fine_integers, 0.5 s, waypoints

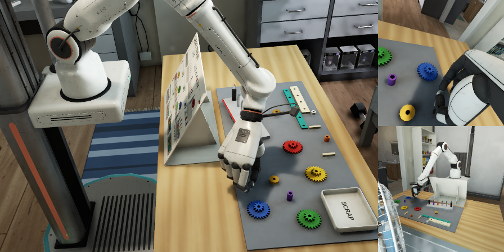R 569 -328 27, 8 -10 -99, -55 -83 4, 1, tips 24 49 154, 26 81 156, 9 62 97, -14 58 86, -30 57 78. Base. Camera 427 -1044 842, -2 78 -63, 100 -3 -7
56879,-32825,2671,29297,-8837,1634,115,2416,4907,15433,2574,8069,15648,939,6236,9657,-1434,5783,8612,-3048,5706,7787,0,0,0

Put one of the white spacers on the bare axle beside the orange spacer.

57327,-24692,8063,29337,-8789,1591,0,2441,5182,15339,2564,7889,15537,924,6227,9715,-1422,5777,8627,-3005,5698,7835,11,-7,2
